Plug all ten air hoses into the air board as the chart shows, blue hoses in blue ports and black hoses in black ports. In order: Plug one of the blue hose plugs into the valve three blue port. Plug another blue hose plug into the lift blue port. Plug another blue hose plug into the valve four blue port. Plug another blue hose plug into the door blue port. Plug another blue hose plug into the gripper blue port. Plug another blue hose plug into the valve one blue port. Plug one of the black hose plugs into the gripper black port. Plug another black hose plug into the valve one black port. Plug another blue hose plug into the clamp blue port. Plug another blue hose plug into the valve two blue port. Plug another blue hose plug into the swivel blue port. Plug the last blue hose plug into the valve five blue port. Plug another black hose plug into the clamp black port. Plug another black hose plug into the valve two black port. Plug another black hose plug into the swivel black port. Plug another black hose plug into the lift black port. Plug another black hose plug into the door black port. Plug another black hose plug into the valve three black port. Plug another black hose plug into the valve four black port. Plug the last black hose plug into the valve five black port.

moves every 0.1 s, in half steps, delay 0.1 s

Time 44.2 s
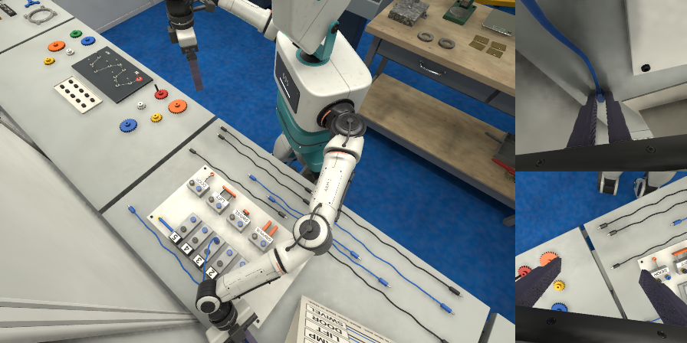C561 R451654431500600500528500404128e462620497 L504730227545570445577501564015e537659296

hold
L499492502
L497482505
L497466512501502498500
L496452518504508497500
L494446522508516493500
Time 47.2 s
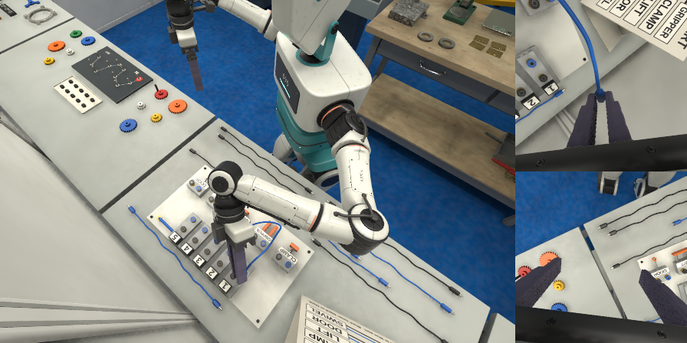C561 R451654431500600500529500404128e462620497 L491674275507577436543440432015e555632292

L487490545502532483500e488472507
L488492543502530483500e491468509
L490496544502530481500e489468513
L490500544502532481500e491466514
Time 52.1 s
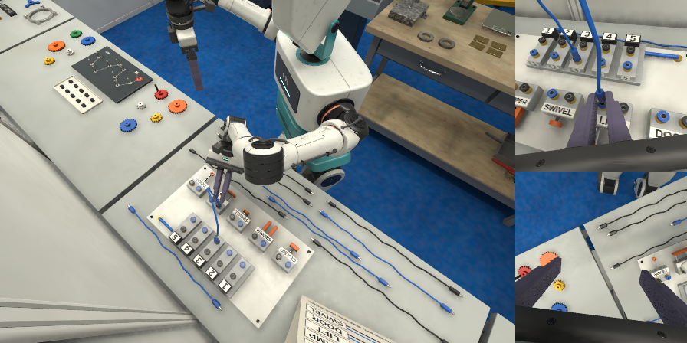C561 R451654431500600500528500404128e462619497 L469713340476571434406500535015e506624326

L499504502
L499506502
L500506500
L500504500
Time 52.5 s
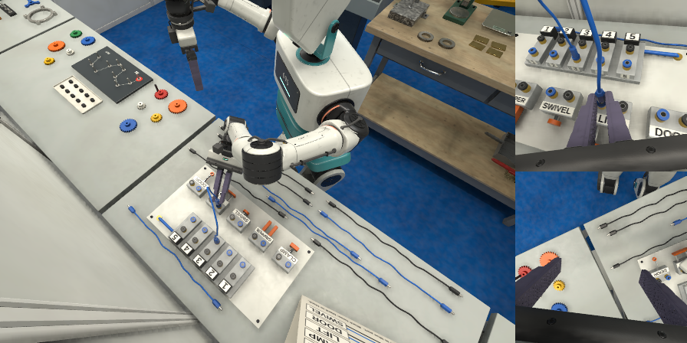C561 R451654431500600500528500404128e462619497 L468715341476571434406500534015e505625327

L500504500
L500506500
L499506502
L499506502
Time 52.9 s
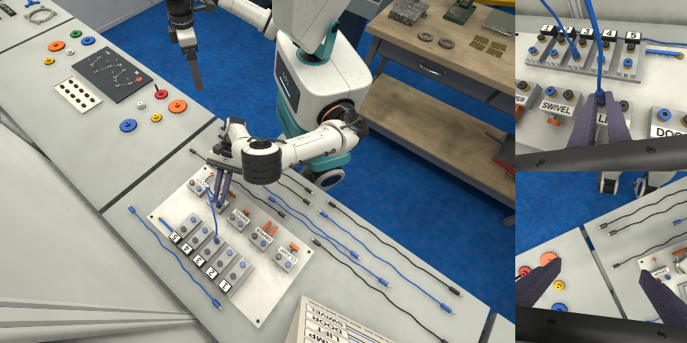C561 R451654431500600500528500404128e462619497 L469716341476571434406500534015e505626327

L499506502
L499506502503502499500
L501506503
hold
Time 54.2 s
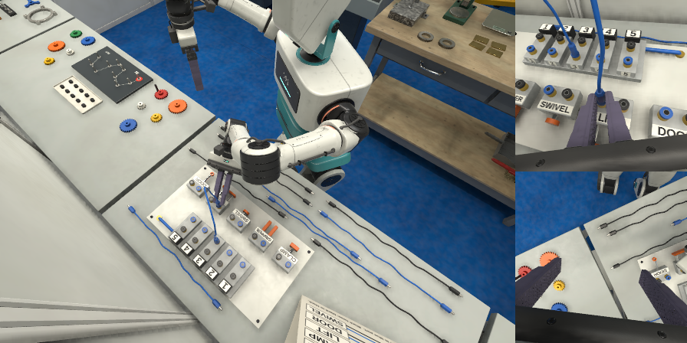C561 R451654431500600500528500404128e462619497 L469717341475570433406500535015e504627327

L499518502
L499518502
L499516502
L499518502
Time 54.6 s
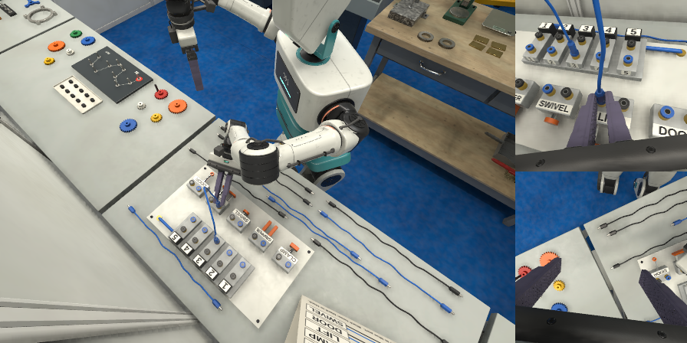C561 R451654431500600500528500404128e462619497 L469718341475570433406500535015e504627327

hold
L500522500
L500524500
L500526500
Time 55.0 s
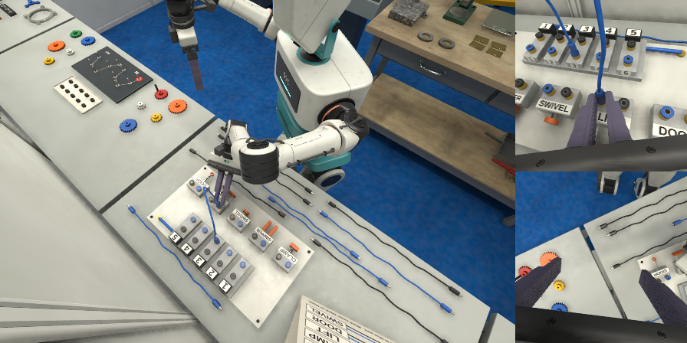C561 R452654431500600500528500404128e462619497 L469718341475569432406500535015e503628328

hold
hold
L499518502
L499512502
L499504502
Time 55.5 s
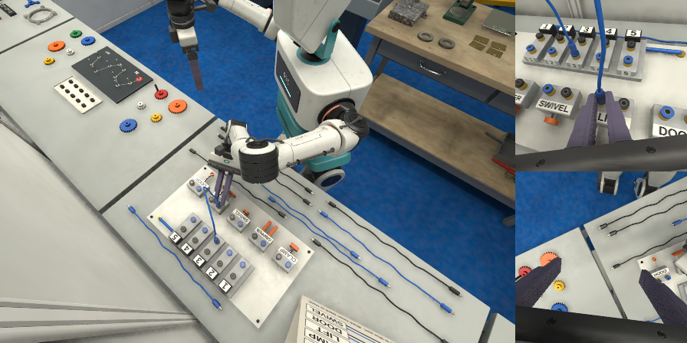C561 R452654431500600500528500404128e462619497 L469718341475569432406500535015e503628328

L500496500
hold
hold
L499496502
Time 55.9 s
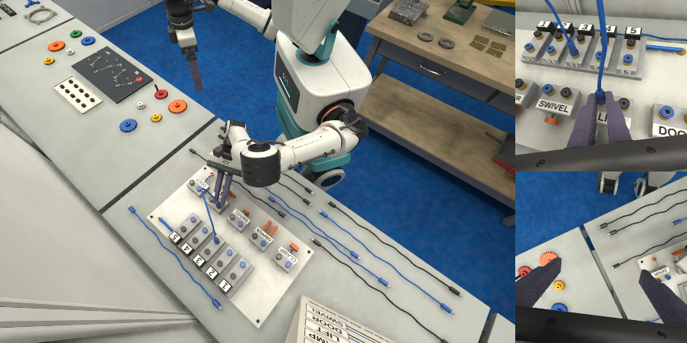C561 R451654430500600500528500404128e462619497 L468718340476572435406500535015e505627326

hold
hold
L500500500500500500500
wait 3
L500500500500500500514
hold
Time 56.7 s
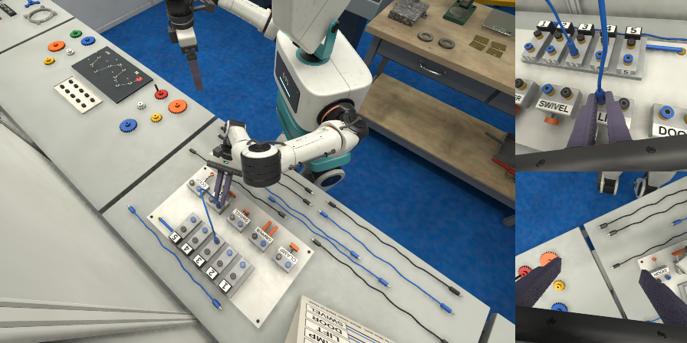C561 R451654431500600500528500404128e462619497 L468718340476572435406501535015e505627326

hold
hold
hold
hold
L502492505
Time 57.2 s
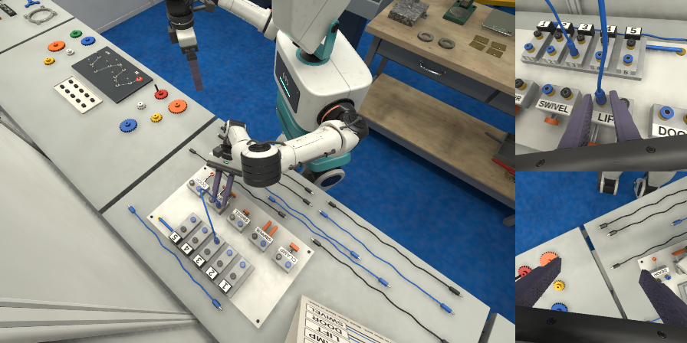C561 R451654431500600500528500404128e462619497 L468718340476572435406500535029e505627326

L504484511497500501500
L506476516
L508468520500500500500
L513458524503502499500
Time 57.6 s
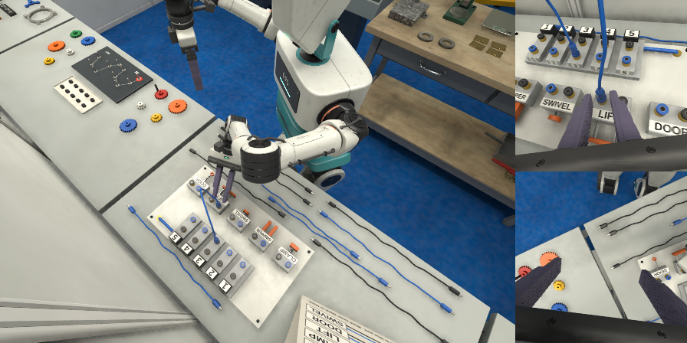C561 R451654431500600500528500404128e462619497 L469714343476571434406500535029e505625327

L519454525506506496500
L531452519509510495500
L540450513510514494500
L547446507513516491500
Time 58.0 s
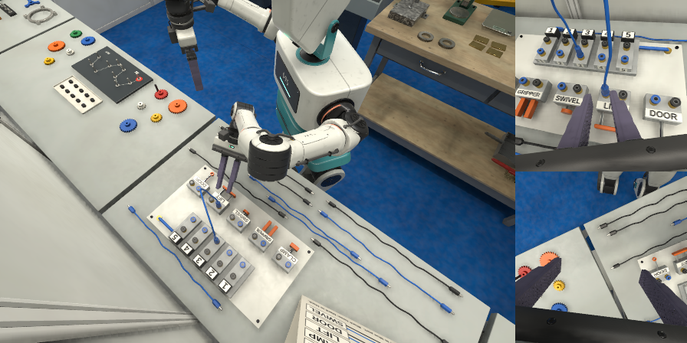C561 R451654431500600500528500404128e462619497 L476702348473576441409501542029e512617323

L551444505516518490500
L553446506516520490500e584482445
L553448506514518489500
L545454504513516491500
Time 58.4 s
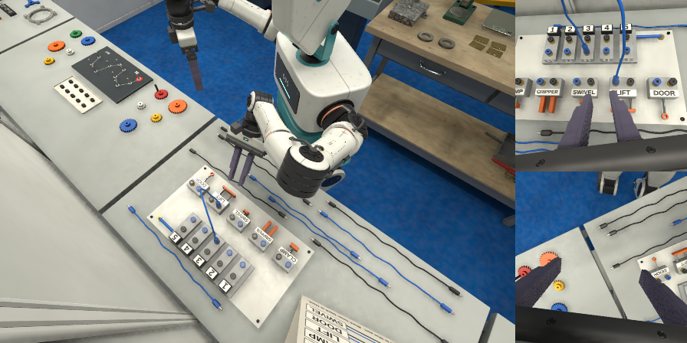C561 R451654431500600500529500404128e462620497 L488690350471584455417501555029e529612311

L535462501511514492500
L525476499507508495500
L516486499504504497500
hold
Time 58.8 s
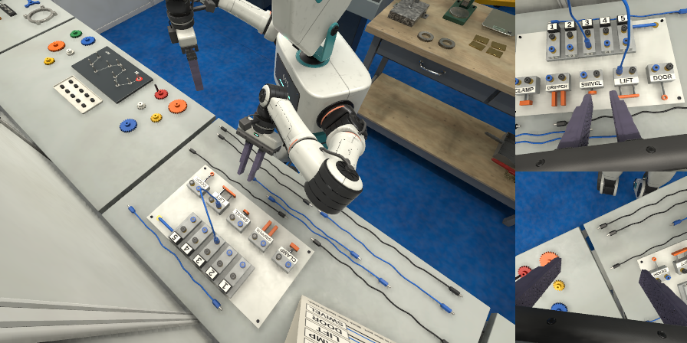C561 R451654431500600500529500404128e462620497 L494684350471588462421500561029e538613306

L502500501501500498500
L500500500
hold
hold
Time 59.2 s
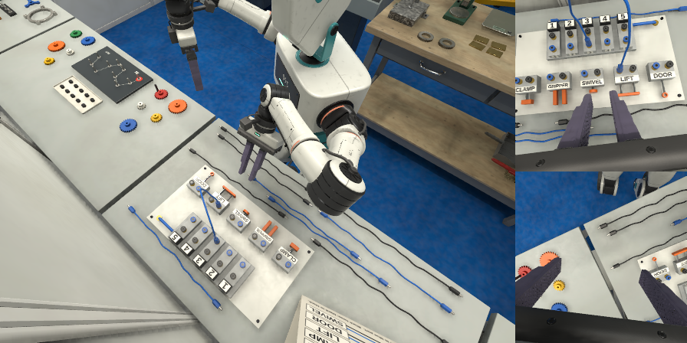C561 R451654431500600500528500404128e462620497 L494683350471588463421501562029e539613305

B500500505
B500500513
B500500522
R501500498 B500500530
B500500539
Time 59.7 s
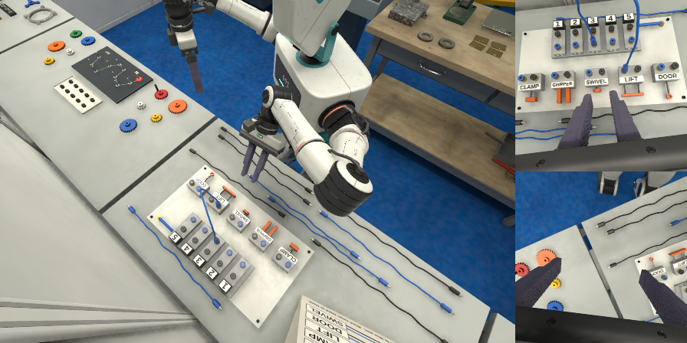C561 R451654425500600500533500406128e458620490 L498683347473588461418501558029e547613304

L501500498 B500500547
R501500498 B500500554
B500500560
B500500566
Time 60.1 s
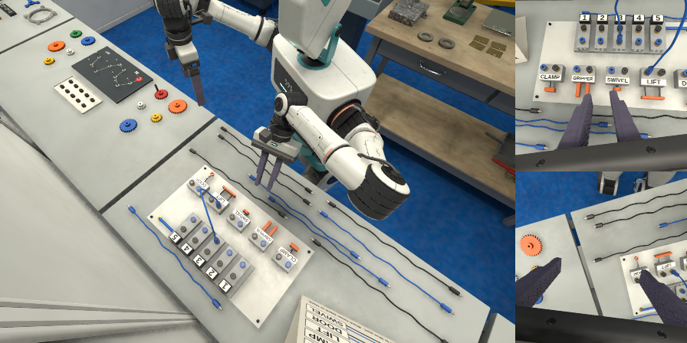C561 R453654411500600500545500411128e452620478 L509683339478588458412501547029e562613303

B500500571
R501500498 L502500501 B500500575
B500500577
B500500579
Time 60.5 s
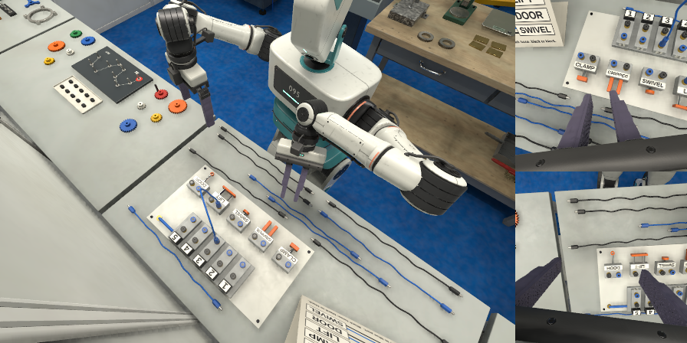C561 R460654384500600500566500424128e442620446 L533683329489588454403501524029e596613308

L500500500 B500500580
B500500579
B500500577
B500500575
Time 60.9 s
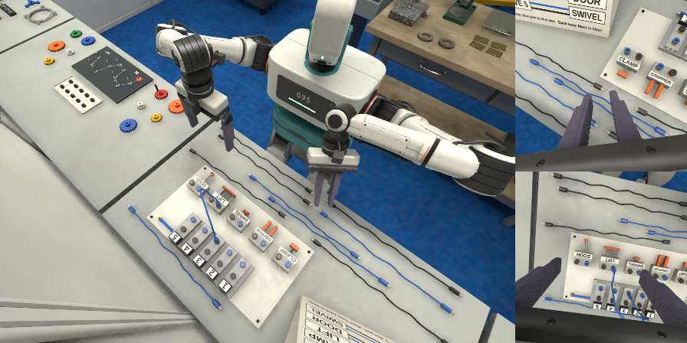C561 R472654364500600500580500440128e441620423 L555684325499588453400500502029e618613317

L500500500 B500500572
B500500568
B500500563
B500500556
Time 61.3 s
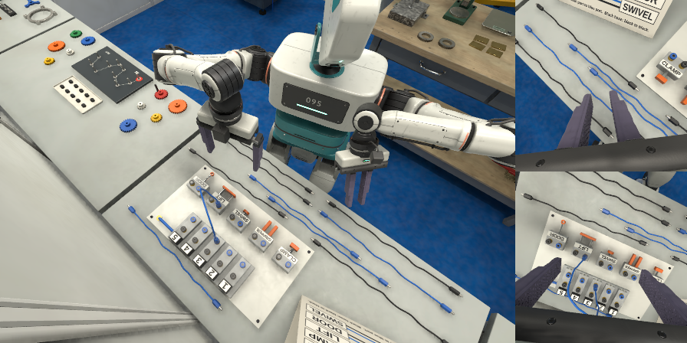C561 R489654345500600500592500460128e445620397 L578684326510588454402500480029e641613332

B500500549
R497500501 B500500542
L498500499 B500500534
B500500525
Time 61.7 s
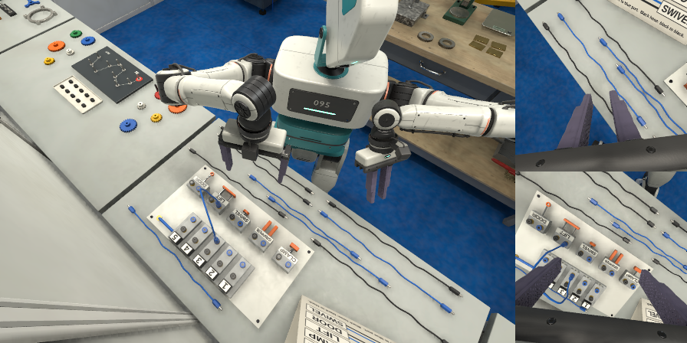C561 R504654334500600500597500476128e453620376 L595684331517588456407500464029e657613348

B500500516
R497500501 L498500499 B500500507
hold
hold
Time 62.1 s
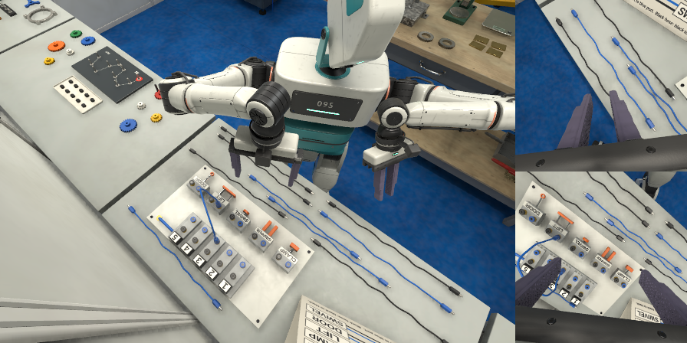C561 R507654332500600500598500480128e454620373 L599684332519588457408500460029e659613351

hold
hold
R496500494499504497500
R491500487501508494493e494494508
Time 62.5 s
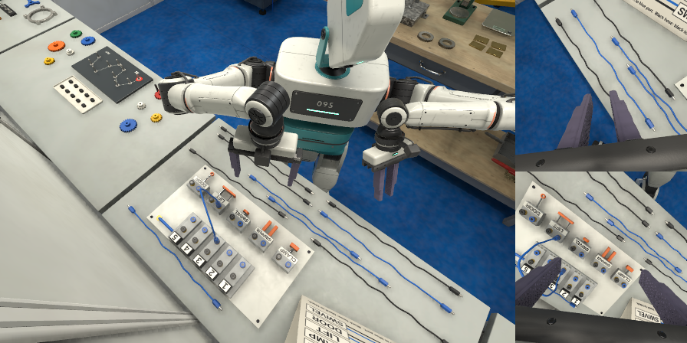C561 R507654332500600500598500480128e454621374 L599684332519588457408501460029e659613351

R484498474501514489500e490490515
R479496461498520486487e489490517
R474498452500524482500e489488517
R471500446501528480480
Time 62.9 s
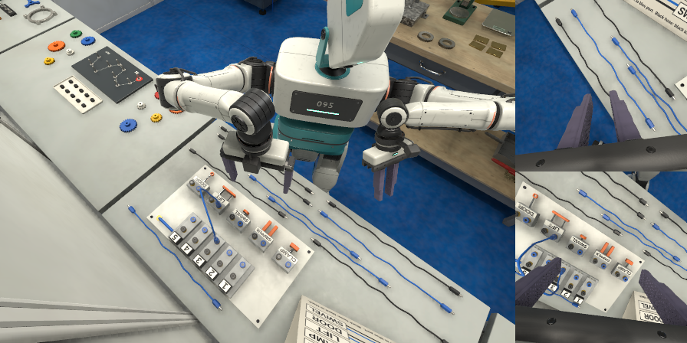C561 R503654325509600499594491467122e452618377 L599684332519588457408501460029e659613351

R471504446501528480500
R471508446501530480494
R472508448501530480500e494512499
R473508451502530481494
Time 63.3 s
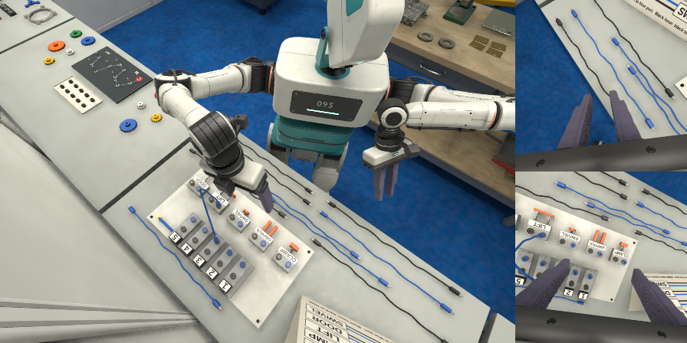C561 R498654315523597498584479450102e450621376 L599684332519588457408501460029e659613351

R472508453502530483500
R473512456502530483494
R473514456503530484500
R474512456503530484494
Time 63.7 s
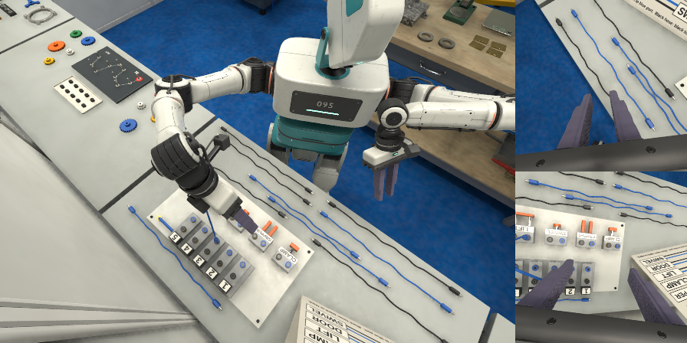C561 R491657304535593493566470432090e450624375 L599684332519588457408501460029e659613351

R476516457503530484500
R475518459503530484495
R475520459505530485500
R477518460506530483494
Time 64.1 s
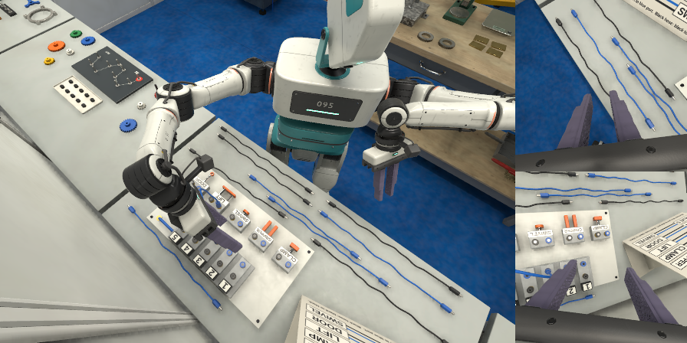C561 R486660295545588487544465417079e450628373 L599684332519588457408501460029e659613351

R478520458506530483500
R477522460507530486494
R477524460507530486500
R479526461505532485494
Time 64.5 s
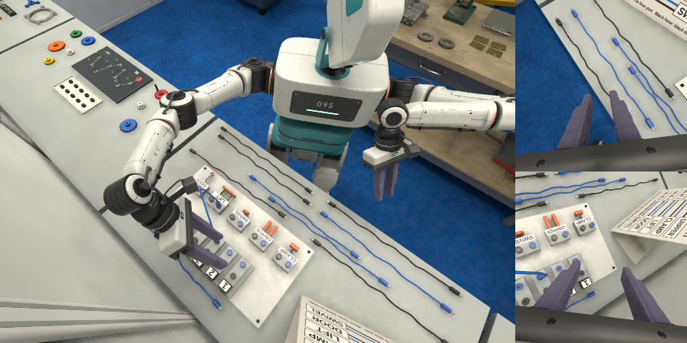C561 R480665286552583481520466408067e452632370 L599684332519588457408501460029e659613351

R482528464505532485500
R482530469507532486494
R484532470507530486500
R484532472507530486494
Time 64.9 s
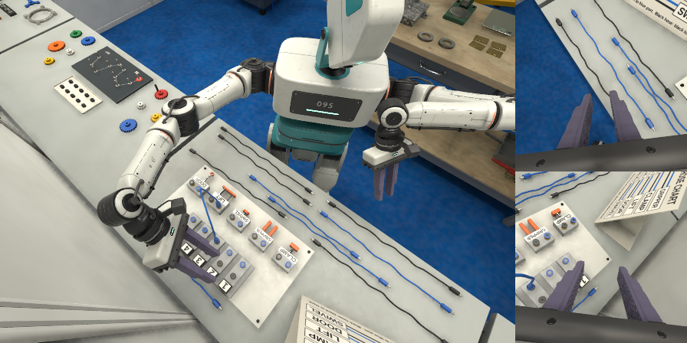C561 R476671278556578472493470405055e452637369 L599684332519588457408501460029e659613351

R484534474509532486500
R483536476509532486495
R485540480507530486500
R491540482507530486494
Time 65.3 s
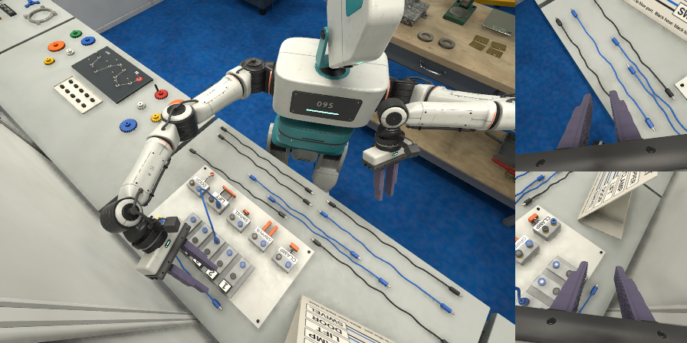C561 R472680272556573462465480409044e449644370 L599684332519588457408501460029e659613351

R491542482506530487500
R491544482508530488494
R490546484509532486500e481518517
R492550489507530486496 Le500498500
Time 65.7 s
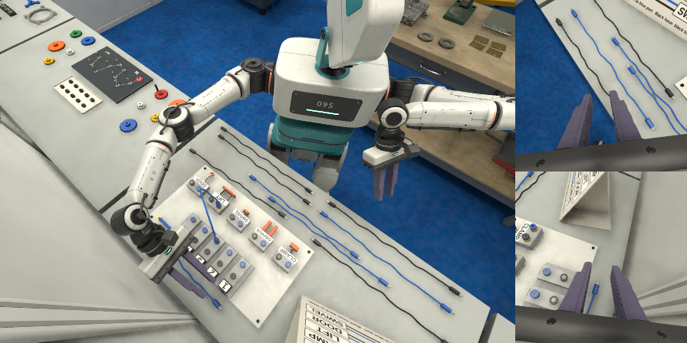C561 R471688268554571455445489417032e445648373 L599684332519588457408501460029e659613351

R493552492505526489500e482522518
R494558490506522492500 Le501506503
R499556488503516495500e498520504
R502568492502510496500 Le502504501
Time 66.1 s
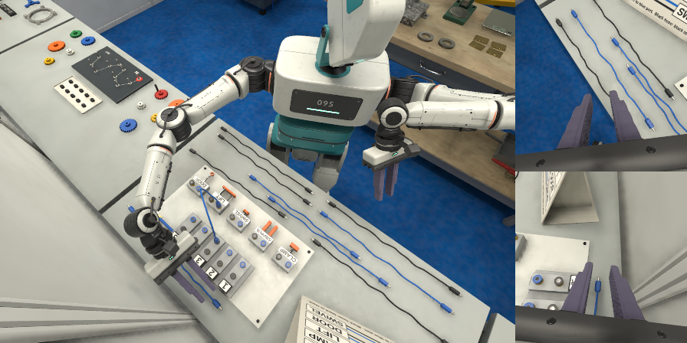C561 R469699266550568447429498430028e442653376 L598683332519588457408501460029e659612350

R505560489e509526491
R506564492502500501503
R505550489500500500500
R503550493
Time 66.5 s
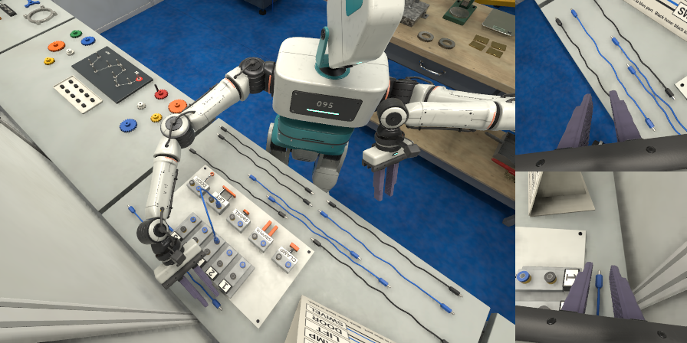C561 R470715263549569446426500433028e445661373 L599683332519588457408501460029e659613351

R501538494
R500524496499500502496
R501510498
hold
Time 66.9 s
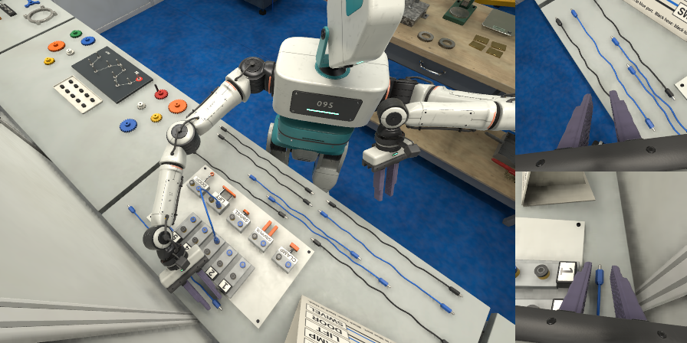C561 R471722262549568446426500433031e447664372 L599684332519588457408501460029e659613351

hold
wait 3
R498502499500500500497
R501508498
R504516495501496498507
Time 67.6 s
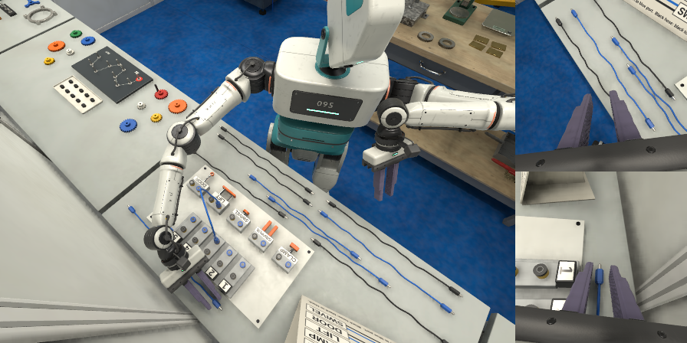C561 R470723262549568446426500433027e448664372 L599684332519588457408501460029e659613351

R505520494
R508522493500496500500
R505524494499496502500
R502520496
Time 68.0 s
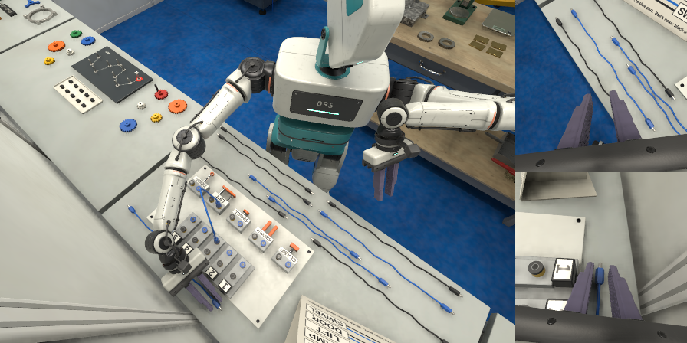C561 R472727261551568448428500430024e453667368 L599684332519588457408501460029e659613351

R502514496500498500500
R501510498
R500506500
R497502501
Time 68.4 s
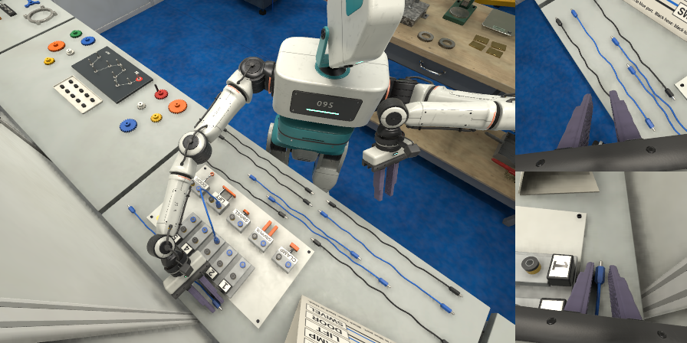C561 R472730260552568448429500429024e456668366 L599684332519588457408501460029e659613351

hold
R500502500500500500476
hold
hold
hold
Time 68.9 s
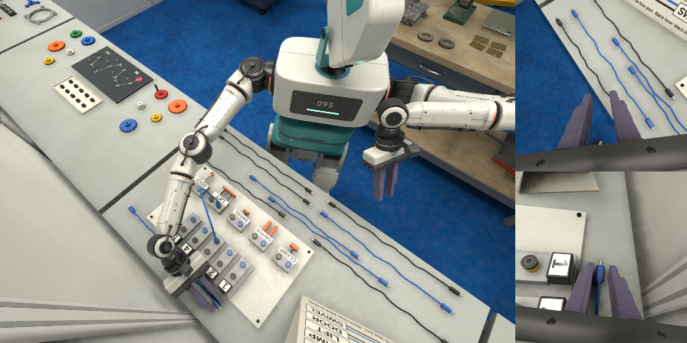C561 R472730260552568448429500430016e456668366 L599684332519588457408501460029e659613351

hold
hold
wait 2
R502492501
R502482501
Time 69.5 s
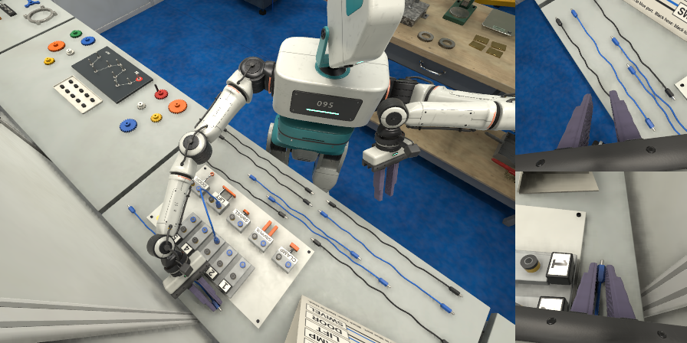C561 R472730260552568448429500429014e456668366 L599684332519588457408501460029e659613351

R497466501500502500500
R496452505501502498500
R496446505504506497500
R499448506505512494500
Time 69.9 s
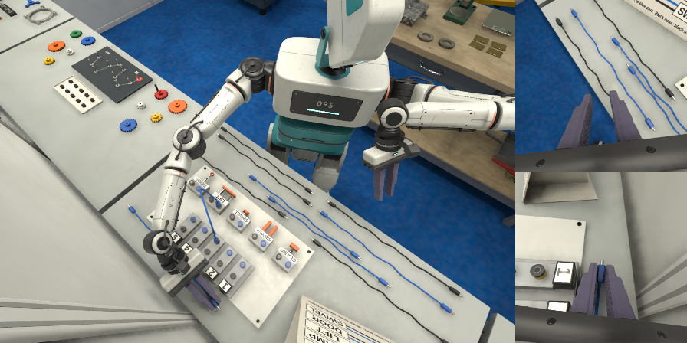C561 R471722261551568448428501431014e451665369 L599684332519588457408501460029e659613351

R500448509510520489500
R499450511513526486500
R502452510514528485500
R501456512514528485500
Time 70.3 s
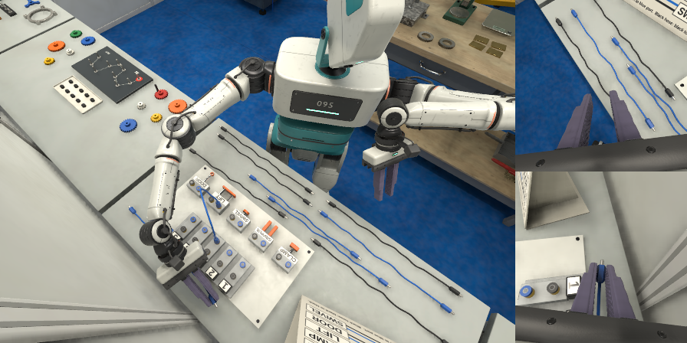C561 R471710263547569445417515447014e443657375 L599684332519588457408501460029e659613351

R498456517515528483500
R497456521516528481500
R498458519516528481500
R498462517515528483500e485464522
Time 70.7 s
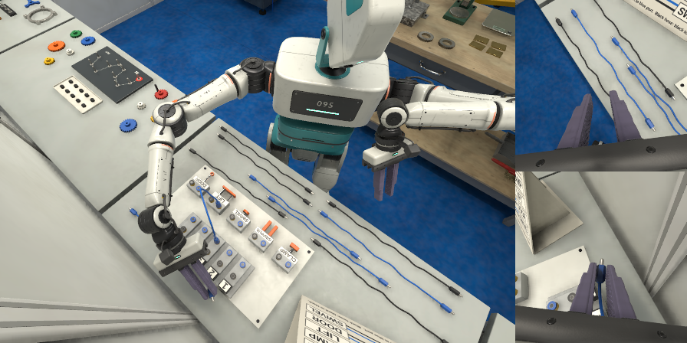C561 R471700267544569443410531469016e438650381 L599684332519588457408501460029e659613351

R498462519515526483500
R496462522514526480500
R493464523514526480500
R491462522516528481500
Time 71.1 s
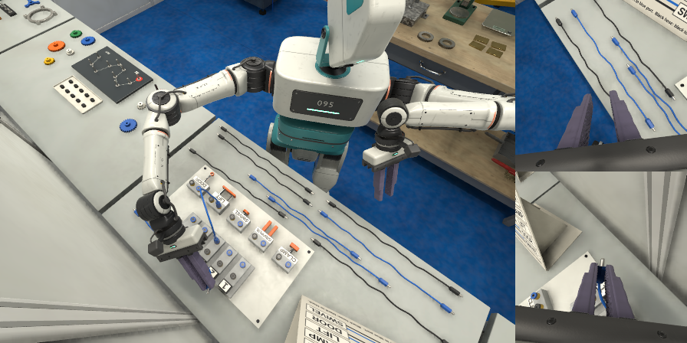C561 R470692272542569441412546492012e435643386 L599684332519588457408501460029e659613350

R493464523516526481500
R493468523516526481500
R493470523515526478500
R495474524515524478500
